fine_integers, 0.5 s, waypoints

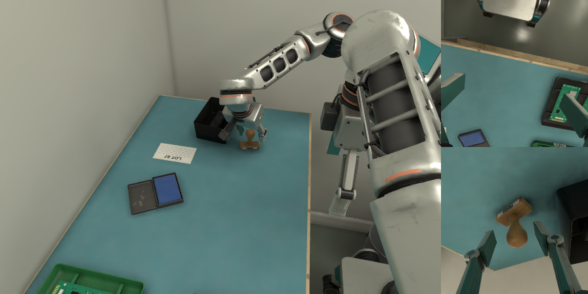R 607 -268 61, -13 -48 -87, 97 -26 0, 64. L 411 83 259, 0 0 -100, 0 100 0, 144. Camera 531 525 702, 17 -73 -66, -98 -22 0
60749,-26794,6064,21912,16810,-5887,6443,41052,8287,25880,41,-31407,30,14400

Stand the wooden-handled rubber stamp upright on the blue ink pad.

60738,-26775,6036,21914,16823,-5888,2107,41053,8304,25863,41,-31405,27,14400
